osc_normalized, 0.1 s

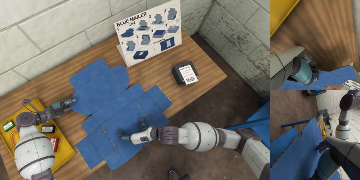R 584 16 19, 71 2 -70, 2 100 5, 119, tips 20 -15 151, 29 130 153, 6 130 155. L 886 206 81, -10 -100 1, -14 2 99, 2, tips 22 -47 152, 30 -67 153, 6 -72 154. Base. Camera 483 57 978, 28 -18 -94, -56 -83 0

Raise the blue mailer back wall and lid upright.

[0.000, 0.000, 0.000, 0.000, 0.000, 0.000, -0.99, 0.004, 0.006, 0.001, 0.000, 0.000, 0.000, 0.000, 0.000, 0.000, 0.001, -0.076, -0.018, 0.021, 0.090, -0.028, 1.00, 0.000, 0.000, 0.000, 0.000, 0.000, 0.000, 0.000, 0.000, 0.000, 0.000, 0.000, 0.000]
